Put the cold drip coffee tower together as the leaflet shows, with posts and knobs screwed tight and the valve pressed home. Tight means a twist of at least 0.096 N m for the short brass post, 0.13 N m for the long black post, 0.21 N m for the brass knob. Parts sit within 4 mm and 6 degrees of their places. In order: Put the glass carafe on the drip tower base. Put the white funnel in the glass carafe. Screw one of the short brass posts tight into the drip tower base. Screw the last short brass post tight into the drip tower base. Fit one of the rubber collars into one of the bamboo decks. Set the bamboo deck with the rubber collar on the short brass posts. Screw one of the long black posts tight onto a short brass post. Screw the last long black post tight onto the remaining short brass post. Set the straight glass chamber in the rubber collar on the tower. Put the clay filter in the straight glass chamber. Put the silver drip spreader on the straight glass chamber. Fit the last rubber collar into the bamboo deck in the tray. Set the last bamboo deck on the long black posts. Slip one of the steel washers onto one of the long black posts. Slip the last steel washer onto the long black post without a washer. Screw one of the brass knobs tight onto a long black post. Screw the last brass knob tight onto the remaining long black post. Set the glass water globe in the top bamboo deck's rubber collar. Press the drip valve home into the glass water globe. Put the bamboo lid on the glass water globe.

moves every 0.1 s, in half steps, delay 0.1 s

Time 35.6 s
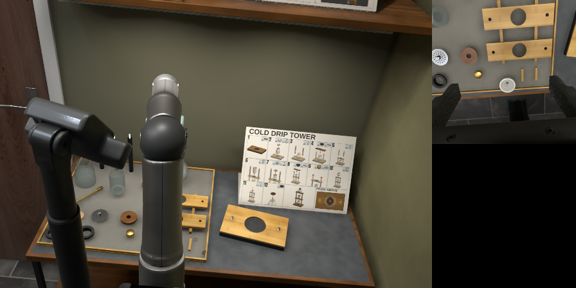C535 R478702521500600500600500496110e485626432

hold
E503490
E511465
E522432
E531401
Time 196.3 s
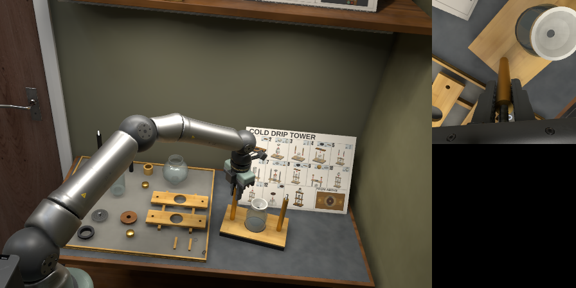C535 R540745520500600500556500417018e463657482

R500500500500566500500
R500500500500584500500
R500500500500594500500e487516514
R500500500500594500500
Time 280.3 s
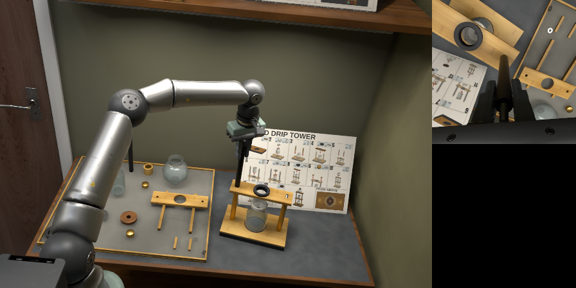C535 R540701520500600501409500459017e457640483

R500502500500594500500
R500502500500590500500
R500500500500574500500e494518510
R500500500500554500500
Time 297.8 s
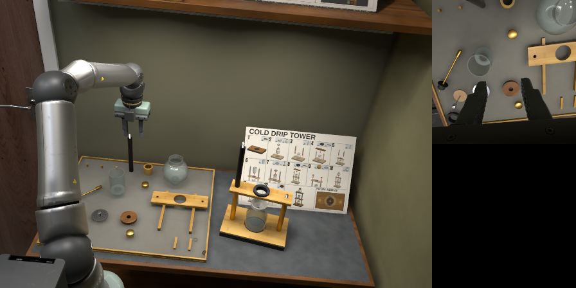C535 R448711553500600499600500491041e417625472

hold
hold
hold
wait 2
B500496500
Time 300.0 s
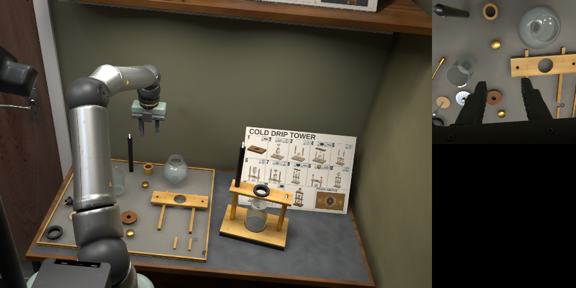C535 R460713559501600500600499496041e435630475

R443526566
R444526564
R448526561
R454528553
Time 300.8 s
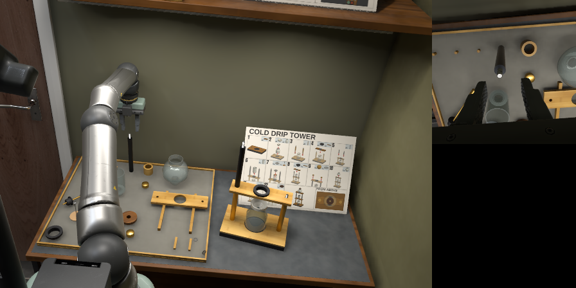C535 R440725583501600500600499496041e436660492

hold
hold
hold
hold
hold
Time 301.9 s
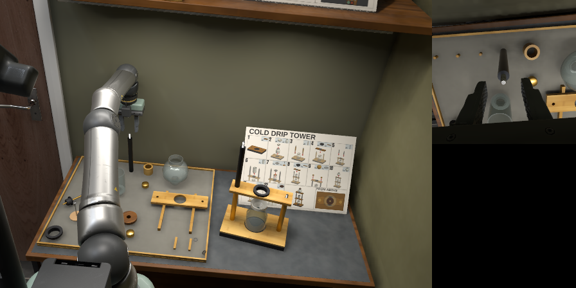C535 R439727584500600500600500496041e437662493

R498526501500500500494
R498540501
R499550502
R501554502
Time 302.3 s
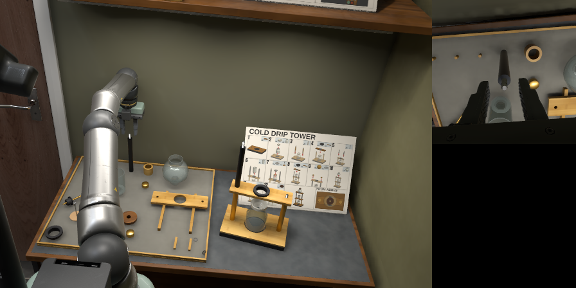C535 R439732584500600500600500496035e436664494

R501552502
R500542500
R500530500
R499516498
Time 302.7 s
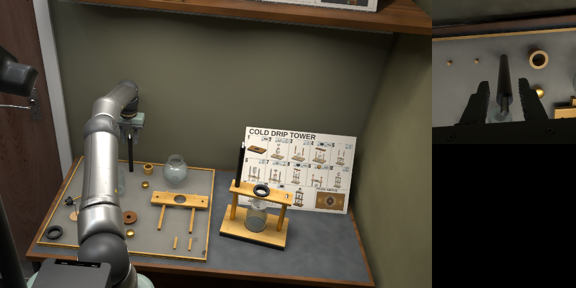C535 R439742584500600500600500496035e436669495

R500506500
hold
hold
R500500500500500500465
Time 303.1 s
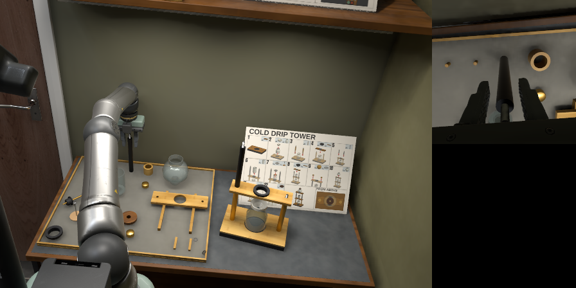C535 R439745584500600500600500496035e436670495

hold
hold
hold
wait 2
R500488500
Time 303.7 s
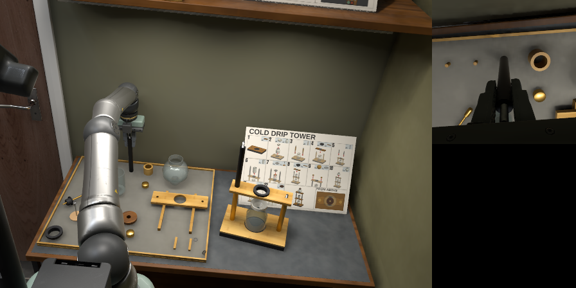C535 R439745584500600500600500496017e436670495

R499474498
R501456496
R503444489e488462487
R509434473
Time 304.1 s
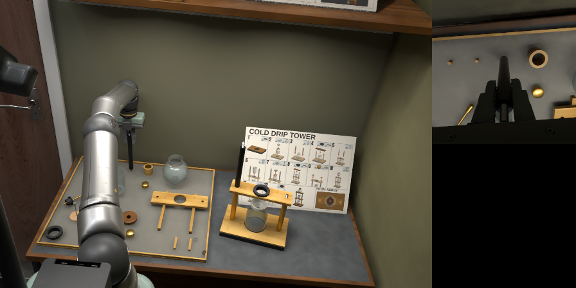C535 R439740584500600500600500496017e436666494

R516432459
R520428449
R519428445
R518426444
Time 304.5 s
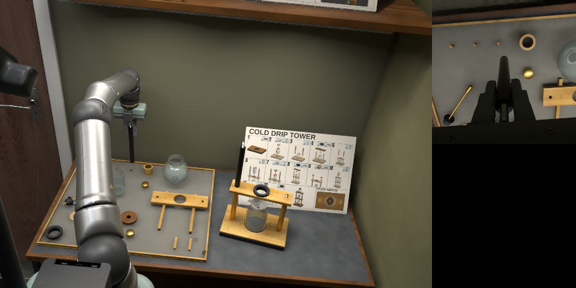C535 R442725576500600501600500496017e432649487

R521428445
R525430444
R527436443498498501500
R536450439498488501500e506442451
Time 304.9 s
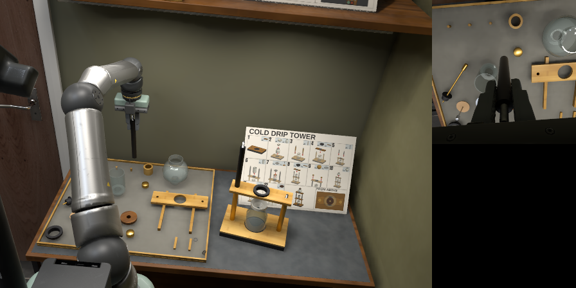C535 R446709564500600501600500496017e431632476

R547468436499478498500
R554478430499472498500
R558480429498470501500
R558482429498470501500
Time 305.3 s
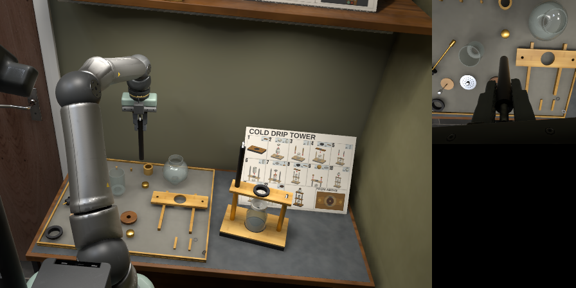C535 R456701549501600500599499511017e434619464

R556480430500472500500
R556480430499472498500
R559480431499470498500
R557482432498470501500
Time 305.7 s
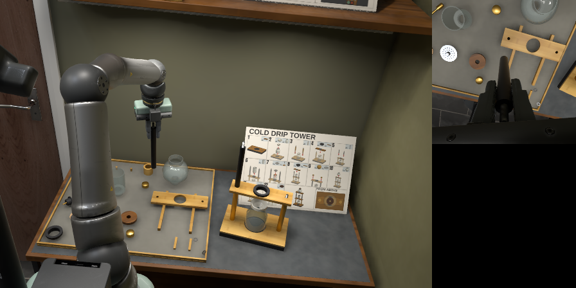C535 R469697533501600500595499533017e441608452

R557482432498472501500
R559482431500472500500
R558482429500472500500
R558482429499472498500
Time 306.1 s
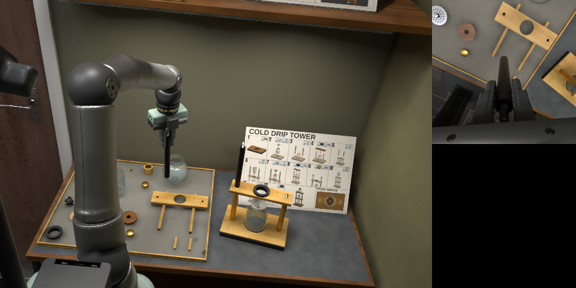C535 R481693518500600500585500553017e449601440

R557482434499470498500
R560482437498470501500
R566484444498470501500
R571486457500468500500
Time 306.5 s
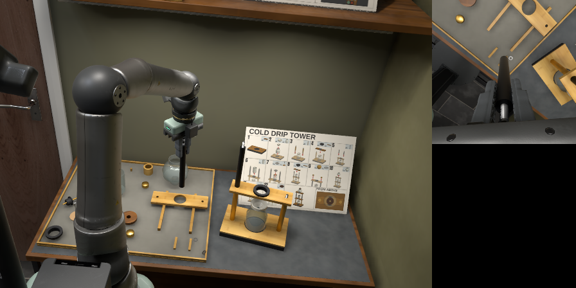C535 R494690503500600500571499571017e455597428

R576488468499464498500
R580490475499464498500
R583492476500464500500e512506524
R582490475500464500500
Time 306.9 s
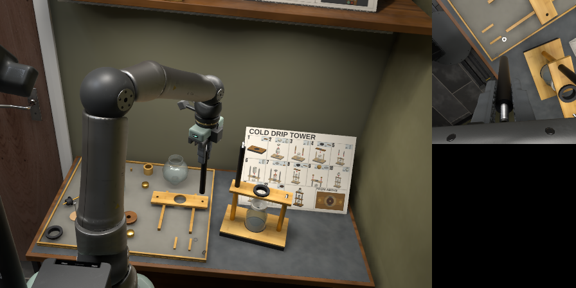C535 R511687495501600500550500587017e459597427

R580490475499462498500
R580492475499462498500
R581490477500464500500
R582492483500466500500
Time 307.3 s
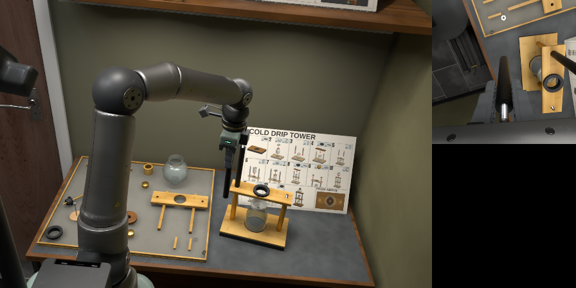C535 R529685489501600500523500597017e464599433

R585496492499466498500
R584500507499470498500
R586504521500474500500
R586506529500476500500e558544557
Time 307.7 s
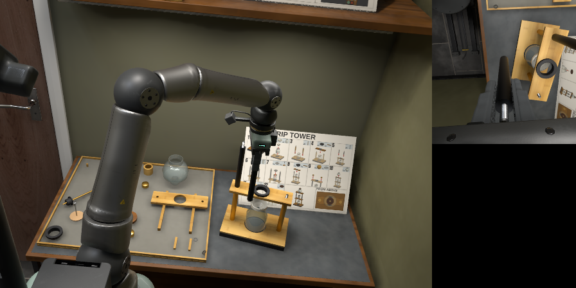C535 R548684488501600500498500600017e473604441

R587506531502476499500
R588504529501478498500
R586504529499478498500
R573508543500480500500
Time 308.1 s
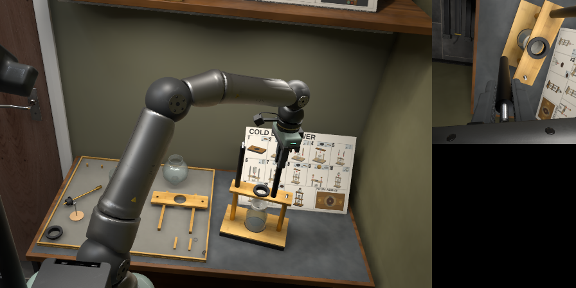C535 R567685494501600500480500598017e488614453

R558510555502484499500
R538516558501488498500
R520520555
R507514535500498500500
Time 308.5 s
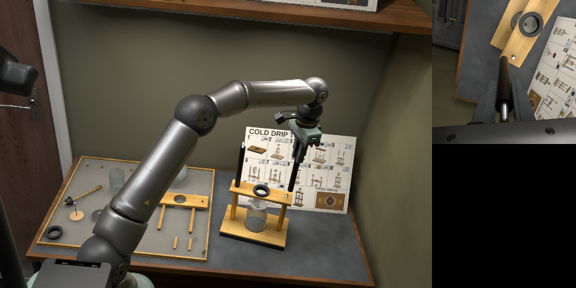C535 R580688505501600500467500595017e502627460

hold
R500498500
hold
hold
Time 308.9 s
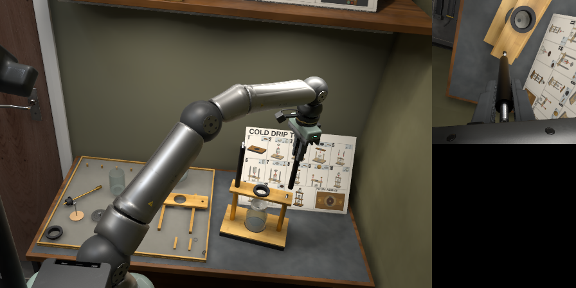C535 R581689509501600500467500594017e504632462

R500508500
R501514502
R501512502
hold
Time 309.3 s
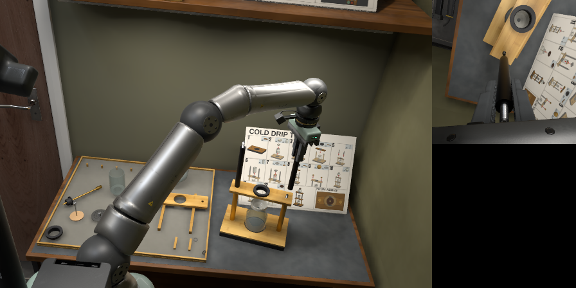C535 R581691510501600500467500594017e504632462

hold
hold
R498502501e495502505
R498504501
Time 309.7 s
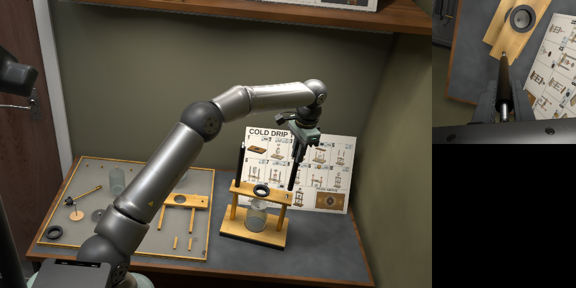C535 R581692510501600500467500594017e504632462

R498506501
R500506500
R498508501
R498510501
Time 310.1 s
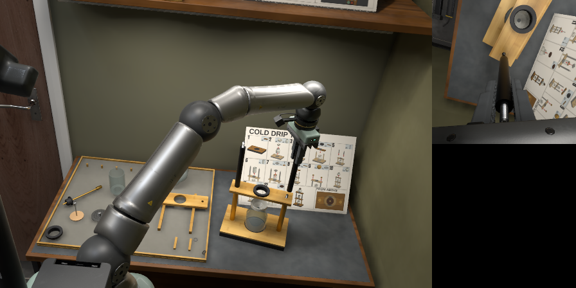C535 R581693510501600500467500594017e504632463

R498510501
R498510501
R498510501
R498508501
